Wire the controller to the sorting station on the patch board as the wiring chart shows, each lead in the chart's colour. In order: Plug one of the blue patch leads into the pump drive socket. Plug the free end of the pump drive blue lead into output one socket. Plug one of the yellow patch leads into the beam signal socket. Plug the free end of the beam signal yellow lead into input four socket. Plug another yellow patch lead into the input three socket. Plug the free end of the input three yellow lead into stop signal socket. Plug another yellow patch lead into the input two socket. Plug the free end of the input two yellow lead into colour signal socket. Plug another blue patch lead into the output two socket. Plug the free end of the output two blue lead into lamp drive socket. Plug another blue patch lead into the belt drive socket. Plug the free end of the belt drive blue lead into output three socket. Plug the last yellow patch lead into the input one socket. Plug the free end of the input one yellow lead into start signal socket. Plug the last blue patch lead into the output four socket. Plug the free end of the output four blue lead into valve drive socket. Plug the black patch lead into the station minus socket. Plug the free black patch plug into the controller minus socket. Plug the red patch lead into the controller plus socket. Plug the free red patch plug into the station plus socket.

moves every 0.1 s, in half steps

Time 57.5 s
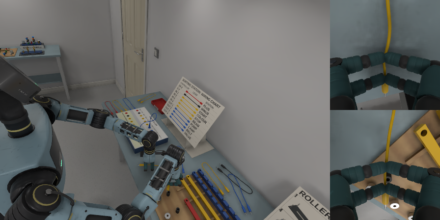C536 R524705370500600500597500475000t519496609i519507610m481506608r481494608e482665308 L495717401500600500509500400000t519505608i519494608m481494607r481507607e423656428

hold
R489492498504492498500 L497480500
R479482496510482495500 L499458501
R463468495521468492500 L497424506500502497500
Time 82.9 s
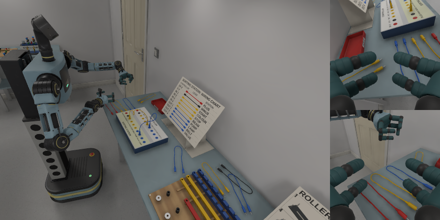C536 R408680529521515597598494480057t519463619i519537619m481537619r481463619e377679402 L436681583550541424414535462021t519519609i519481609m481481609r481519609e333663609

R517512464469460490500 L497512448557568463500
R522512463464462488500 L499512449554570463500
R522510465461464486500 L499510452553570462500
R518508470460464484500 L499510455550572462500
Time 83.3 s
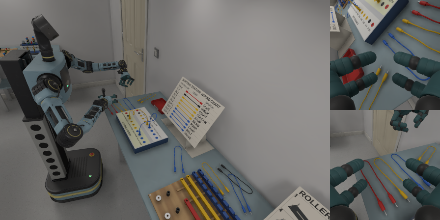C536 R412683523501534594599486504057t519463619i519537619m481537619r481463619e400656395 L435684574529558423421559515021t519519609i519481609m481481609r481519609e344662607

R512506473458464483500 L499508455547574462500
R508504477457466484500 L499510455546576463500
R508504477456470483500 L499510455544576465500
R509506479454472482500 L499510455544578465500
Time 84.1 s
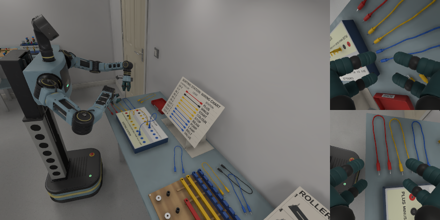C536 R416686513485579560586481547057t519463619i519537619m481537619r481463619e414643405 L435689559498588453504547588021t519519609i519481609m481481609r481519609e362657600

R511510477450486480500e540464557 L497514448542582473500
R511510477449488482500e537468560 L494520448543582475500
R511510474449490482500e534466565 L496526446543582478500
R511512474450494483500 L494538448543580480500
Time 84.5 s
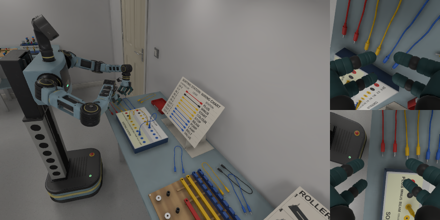C536 R418689509491594532580488559057t519463619i519537619m481537619r481463619e420638414 L434693550496598479555520581021t519519609i519481609m481481609r481519609e370655595

R511512474453498486500 L494550448541574483500e534492466
R511512474460500490500 L495566459528552488500
R509510476467500491500 L496576469515528492500
R507510481477500492500 L497572483
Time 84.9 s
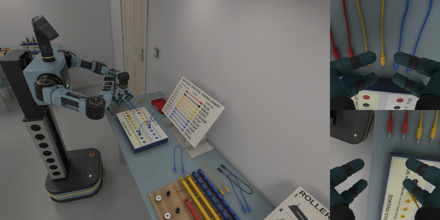C536 R421691503498600508579497562057t519463619i519537619m481537619r481463619e423634423 L434704543499600500581501559021t519519609i519481609m481481609r481519609e374655590

R504506487483502495500 L497558492
R501504493 L496534499
L497516500
hold
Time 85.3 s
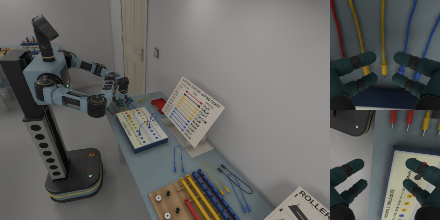C536 R422692501500600500579500561057t519463619i519537619m481537619r481463619e424633425 L434712542500600500581500558021t519519609i519481609m481481609r481519609e373658589

hold
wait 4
R496500502 L499498501
hold
hold
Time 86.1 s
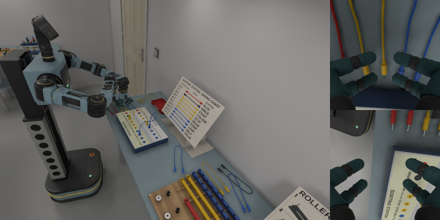C536 R421692502500600500579500561057t519463619i519537619m481537619r481463619e424634425 L434712542500600500581500558021t519519609i519481609m481481609r481519609e373658589

hold
R499498499 L493516502500496500500
L490532502500492500500
L490542502500492500500
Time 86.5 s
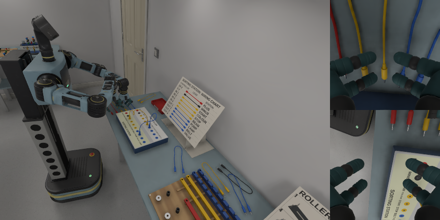C536 R421692502500600500579500561057t519463619i519537619m481537619r481463619e424634425 L433715542500600500579500561021t519519609i519481609m481481609r481519609e372659589

L493540502
L496532502
L496524502t500495500i500505500m500505500r500495500
L497516500
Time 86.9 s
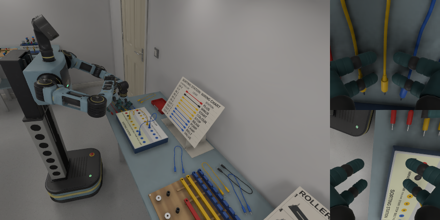C536 R422692502500600500579500561057t519463619i519537619m481537619r481463619e424633425 L433721543500600500579500562020t519518609i519482609m481482609r481518609e371661588

L499510499t500495500i500505500m500505500
Lt500495500i500505500m500505500r500495500
Lt500495500i500505500m500505500r500496500
Lr500496501
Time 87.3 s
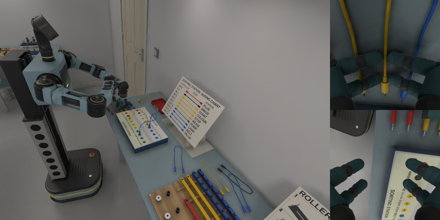C536 R421692501500600500579500561057t519463619i519537619m481537619r481463619e424634425 L433722543500600500579500562005t519510608i519489608m481489608r481511608e371662588

Lt500496501i500504501m500504501r500496501
Lt500496501i500504501m500504501r500496501
Lt500496501i500504501m500499501r500501501
Lt500496501i500504501
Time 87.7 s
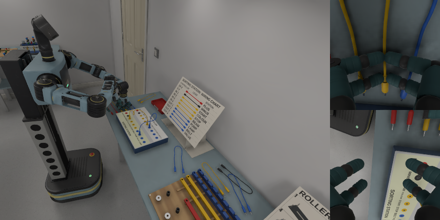C536 R421692501500600500579500561057t519463619i519537619m481537619r481463619e424634425 L433721543500600500579500562000t519506609i519492609m481491609r481510609e371662588

Lt500495500i500505500
Lt500499500i500503500
Lt500495495i500508493m500509494r500491494
L497502500t500490491i500516486m500516487r500484487
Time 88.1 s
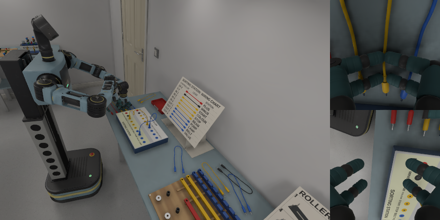C536 R421692501500600500579500561057t519463619i519537619m481537619r481463619e424634425 L433721543500600500579500562000t519505609i519493609m481491608r481509608e371661588

L499498501t500486487i500520480m500520481r500480481
L497488500t500487488m500518483r500482483
L497482500t500488490i500517484m500515487r500485487
L499474499t500490492i500515487m500513490r500487490
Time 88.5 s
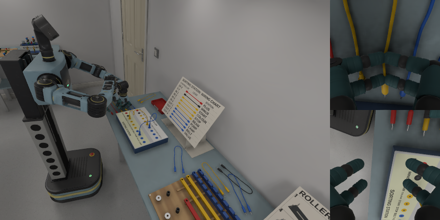C536 R422692502500600500579500561057t519463619i519537619m481537619r481463619e424634425 L432720543500600500579500562000t519505608i519494608m481494607r481506607e371661588

L499472499t500493494i500511491m500509493r500491493
L497480500t500494495i500509493m500507495r500493495
L497490500
Li500510493
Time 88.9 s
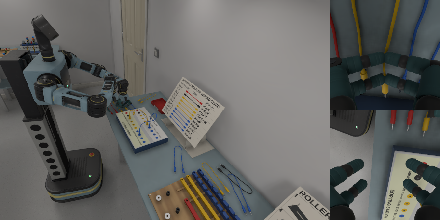C536 R422692502500600500579500561057t519463619i519537619m481537619r481463619e424633425 L432717543500600500579500562000t519505609i519493608m481493607r481507607e371660589

hold
hold
R499500510 L503486503
R499500524 L512472511500496500500
R503502544 L531464529500486503500
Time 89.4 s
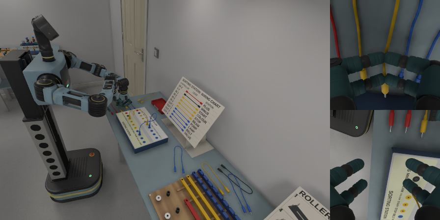C536 R422692504500600500579500561057t519463619i519537619m481537619r481463619e424634427 L434714544500600500578500563000t519505609i519493608m481493607r481507607e372659589

R503504561 L549464544502474504500
R505506579 L562470556502462504500
R507506592 L570476560503452503500
R509504599 L571480564501444501500t500492494i500512491m500510493r500491493
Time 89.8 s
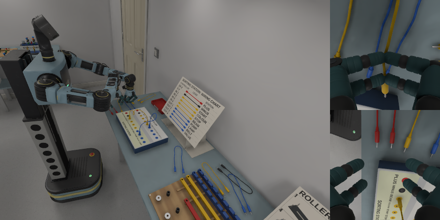C536 R423693518499600499579501561057t519463619i519537619m481537619r481463619e425635440 L445709554497600500561502579000t519505609i519493608m481493607r481507607e376655587

R507504600 L573480563501440499500t500491493i500514489m500512491r500489491
R507504589 L568482562501444496500t500490491i500515487m500513489r500487489
R504504575 L564484558503450494500t500488490i500517485m500515487r500485487
R503502555 L551486545503464494500t500487488i500518482m500516484r500484484
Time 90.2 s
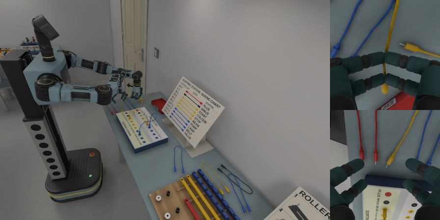C536 R425694534499600499579501561057t519463619i519537619m481537619r481463619e423636456 L457706565497600499532502595000t519505609i519494608m481494607r481506607e383650581

R503500538 L536488531503476494500i500519481m500517483r500483483
R501498520 L519492518
L507496507
Lt500489490i500516485m500514487r500486487
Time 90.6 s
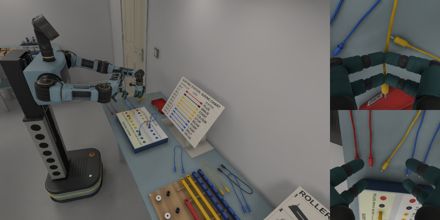C536 R425694538500600500579500561057t519463619i519537619m481537619r481463619e421636461 L461705568499600500525500597000t519505608i519494608m481494607r481506607e385647577

Lt500491493i500512489m500511491r500490491
L499498499501500499500t500493495i500509493m500508494r500493494
hold
hold
R500500497
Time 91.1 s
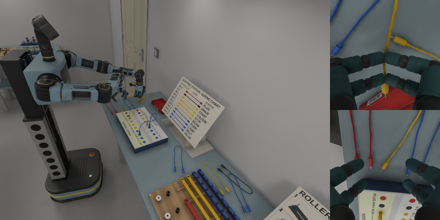C536 R425694537500600500579500561057t519463619i519537619m481537619r481463619e421636461 L462705568500600500525500597000t519505609i519494609m481494607r481507608e385647577

hold
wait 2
R503512500508500494500t500508494i500491494m500491494r500509494e504500487
R507530498517504488500t500512491i500488491m500488491r500512491
R511548500524524487500t500511491i500489491m500489491r500511491
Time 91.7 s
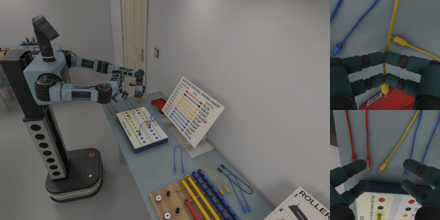C536 R426697538503600504579495561044t519470614i519531615m481531615r481469615e422636459 L462705568500600500525500597000t519505609i519494609m481494607r481507608e385647578

R514560500524546489500t500509495i500491494m500491494r500509494
R516562504510564501500i500492497m500492497r500508497
R514558505493570513500t500504498i500494497m500494497r500506497
R513546507484560517500t500503500i500496500m500496500r500504500
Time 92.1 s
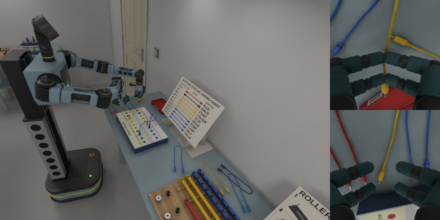C536 R429707538506599509595491531026t519479609i519521609m481521609r481479609e421643458 L462705568500600500525500597000t519505609i519494609m481494607r481507608e385647577

R509534505482542516500t500506497i500493496m500493496r500507496
R503518503489522509500t500500501i500500501m500500501r500500501 L496498499
R499506499t500500501i500500501m500500501r500499501
Ri500502502r500498502
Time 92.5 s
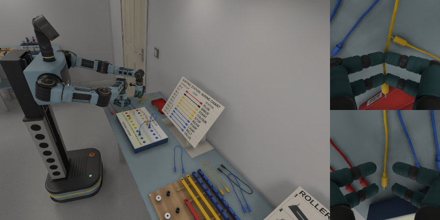C536 R430712539500600500599500512021t519481609i519518608m481518608r481482608e418645464 L461705568500600500525500597000t519505609i519494609m481494607r481507608e385647578

R498498496500500500500r500499501
hold
hold
R499512501506502500500
